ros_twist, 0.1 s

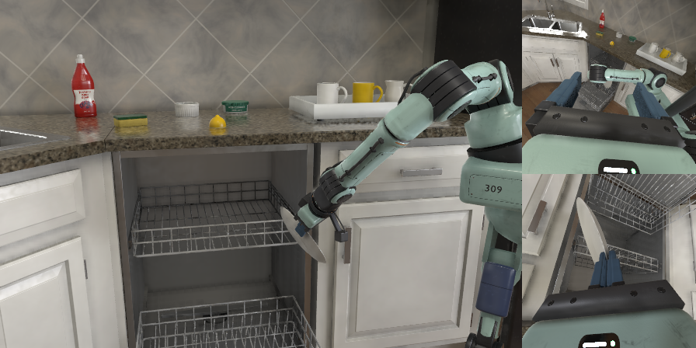R 202 -535 505, -38 -59 -71, 93 -26 -27, 4. L 319 55 1070, -20 -94 -29, -98 21 -2, 94. Camera 1201 8 946, -80 -54 -25, -56 83 -1

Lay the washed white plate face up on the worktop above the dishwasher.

right_twist: {linear: {x: -0.001, y: 0.000, z: 0.000}, angular: {x: 0.00, y: 0.00, z: 0.00}}
right_gripper: {position: 0.000}
left_twist: {linear: {x: -0.003, y: 0.002, z: 0.000}, angular: {x: 0.00, y: 0.00, z: 0.00}}
left_gripper: {position: 0.094}
